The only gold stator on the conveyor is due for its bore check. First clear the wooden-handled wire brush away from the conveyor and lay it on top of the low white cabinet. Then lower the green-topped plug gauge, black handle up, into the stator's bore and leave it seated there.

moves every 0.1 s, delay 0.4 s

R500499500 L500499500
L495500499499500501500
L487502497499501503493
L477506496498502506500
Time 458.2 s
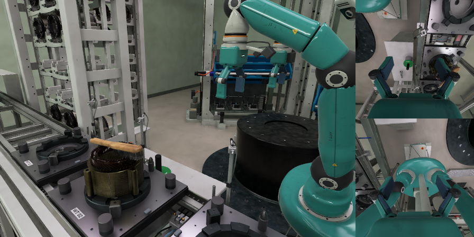C519 R601539463500600500566500575096e664513478 L543535405500600500435500424096e598515379

L466509495496503508491
L458511493495504510500
L453512492494505511492
L451512492494505512500
L450512492494505513492
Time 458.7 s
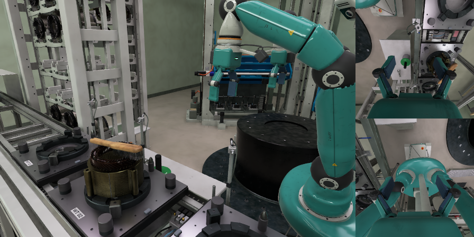C519 R601540463500600500566500575096e664513478 L536537404494600498433495426088e597515380

L450512492494505513500
L450512492494504513493
L449512492495504513500
L449512492495505513494
L453511493495505512500
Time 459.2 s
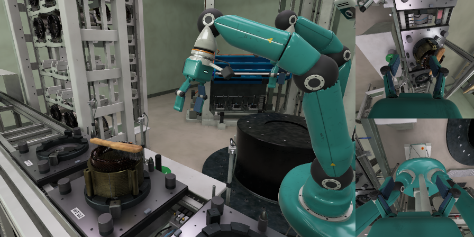C519 R601540463500600500566500575096e664513478 L510545400474596489430474433070e588517384

L459509494495504511500
L468507495496503509500
L478504497497502506500
L488501498498501504500
L495500499
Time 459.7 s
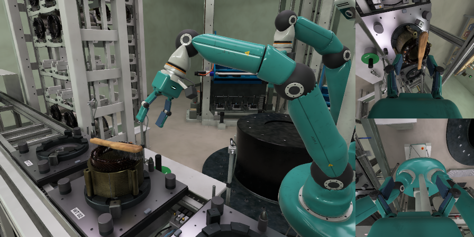C519 R601540463500600500566500575096e664513478 L484552396453587484433453442059e578522388

hold
hold
hold
hold
L501498500
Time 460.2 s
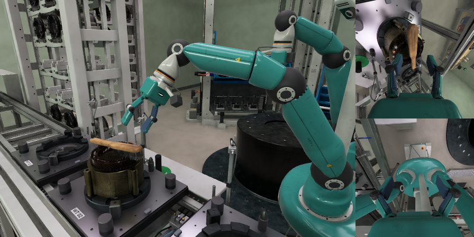C519 R601540463500600500566500575096e664513478 L475554395446582482436446446059e574525389

L501497500
hold
hold
hold
hold
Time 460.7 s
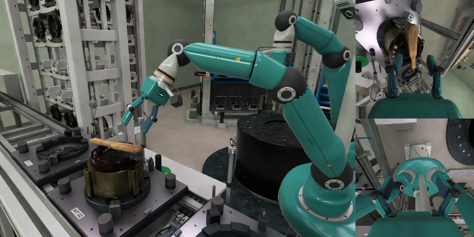C519 R601540463500600500566500575096e664513478 L475554395446582482436446446059e574525389

hold
hold
L495504501
L488511504501499500500
L480519507501498499500
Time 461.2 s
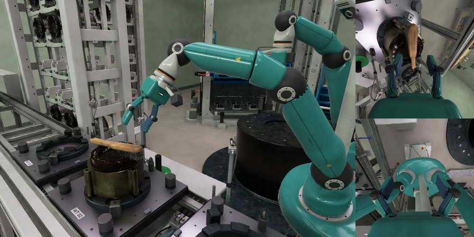C519 R601540463500600500566500575096e664513478 L475554395446582482436446446059e574525389

L476524508501497499500
L476525506
L479522502
L484518500500499500500
L487515499
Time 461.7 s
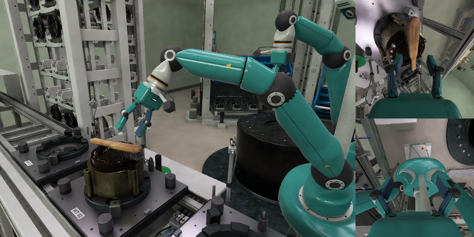C519 R601540463500600500566500575096e664513478 L469560398447583482436447444059e569529392

L489513499
L491510499
L495505499
hold
hold
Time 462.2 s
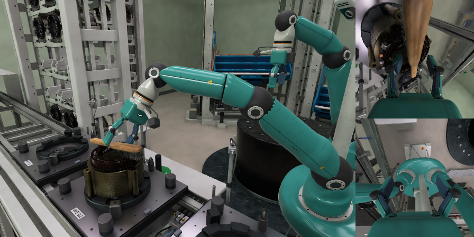C519 R601540463500600500566500575096e664513478 L459571399448583481437448442059e558539396

L501498500500500501460
L501499500500500500460
L501499500500500500460
L500499500500500500460
L500498500500500500460
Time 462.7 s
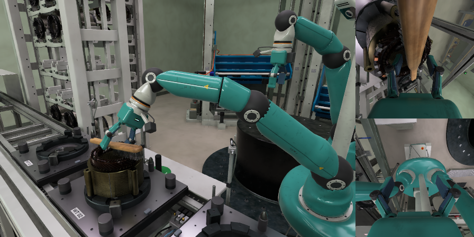C519 R601540463500600500566500575096e664513478 L457573399448583481437448442059e556542397

L501498500501500500490
L501502499500500499490
L500505498500500499490
L500505498500500499490
L500505498500500499490
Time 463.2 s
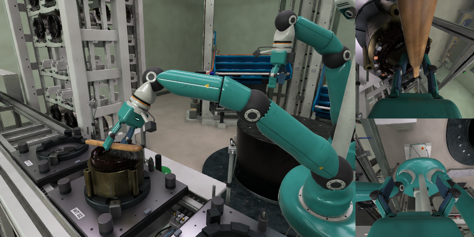C519 R601540463500600500566500575096e664513478 L457572399447583481438447442034e557541397

hold
hold
hold
hold
L501497499
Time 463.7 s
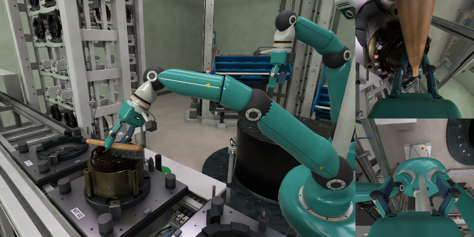C519 R601540463500600500566500575096e664513478 L458572399447583482438447442032e557541396

L502488499
L507476501499501501490
L514465505499501503490
L521463507500500501490
L522469508
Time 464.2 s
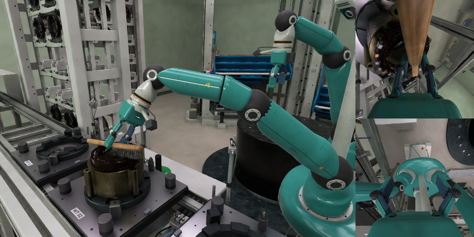C519 R601540463500600500566500575096e664513478 L458571399448583482438448442030e557541397

L518479506500500498500
L513487504
L507493502
L503497501
hold
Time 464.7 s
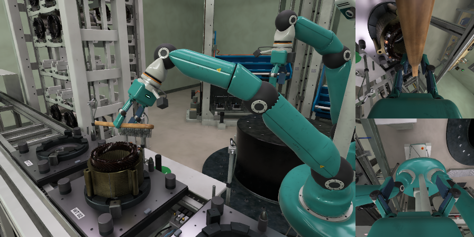C519 R601539463500600500566500575096e664513478 L466555402446582482438447443030e562535398

hold
hold
L506494506
L512488514
L520482524
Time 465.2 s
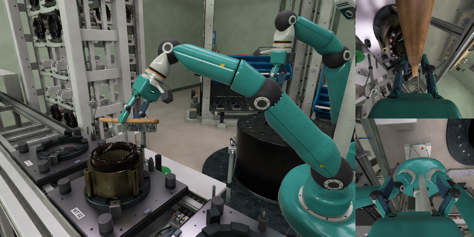C519 R601540463500600500566500575096e664513478 L469554403447583482437447443030e564533398

L526480532
L530480538501501499500
L531483542502502499500
L530487545502503499500
L529492548502503499500
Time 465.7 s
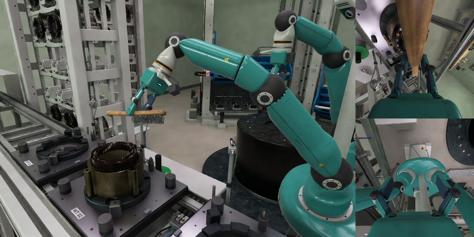C519 R601540463500600500566500575096e664513478 L475548410447583482437447443030e567530399

L527497549502504499500
L525503550503504498500
L523510550503504498500
L520517549503505499500
L517522548504505499500
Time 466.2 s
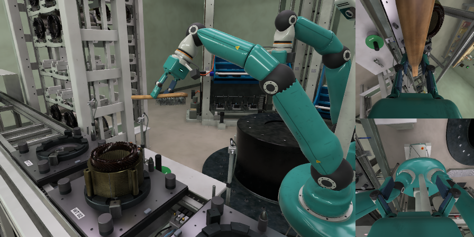C519 R601540463500600500566500575096e664513478 L491542434447584486435449444030e575525406

L515526546504505498500
L513531544503506498500
L511534542504506499500
L509538539504506499500
L507540536504506498500
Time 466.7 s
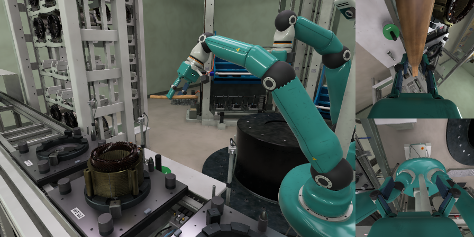C519 R601540463500600500566500575096e664513478 L502551461449586495429454447030e579523413

L505542534504506498500
L504544532504506498500
L503546530504506499500
L502547527504506499500
L501548525504505499500
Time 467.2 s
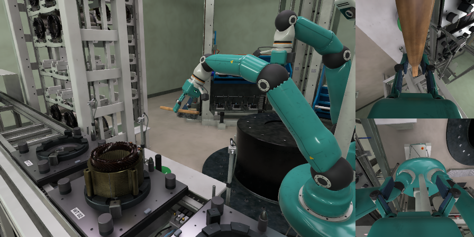C519 R601540463500600500566500575096e664513478 L507572482451587506422460452030e578526420

L500549523504505498500
L500550521503505499500
L500550519503505499500
L499551517503505499500
L498552515503505499500
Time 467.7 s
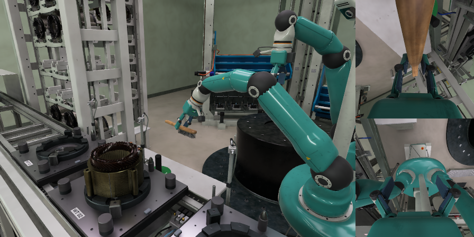C519 R601540463500600500566500575096e664513478 L509598498455588516417465457030e574533428

L498553514503504499500
L498553512503503499500
L499552510502503500500
L498552508502503500500
L498551506
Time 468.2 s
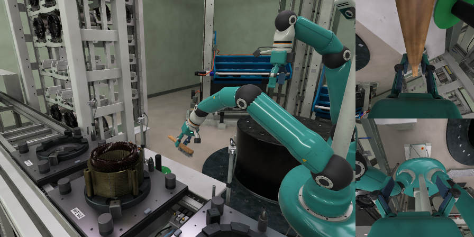C519 R601540463500600500566500575096e664513478 L508627508459588525412469463030e567545436

L498547503501501500500
L499538502
L499528500
L500518499
L500511499
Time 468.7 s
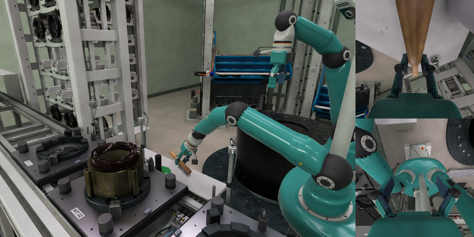C519 R601540463500600500566500575096e664513478 L508656513461588529410472466030e561562444

L500505500
L500501500500501500500
hold
hold
L501499499
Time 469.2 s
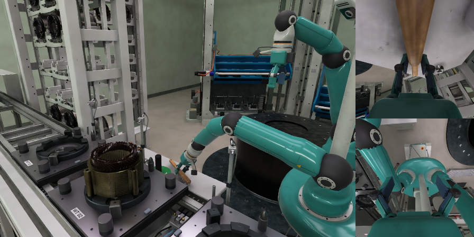C519 R601540463500600500566500575096e664513478 L508669513461587530410472466030e559573447

L501501499500500500526
hold
hold
L500499500
hold
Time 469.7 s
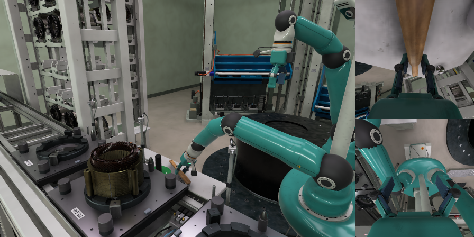C519 R601540463500600500566500575096e664513478 L508669513462587530410472467030e559573447

hold
L501497499
L502490497
L504482495499500501505
L504476492495502503500
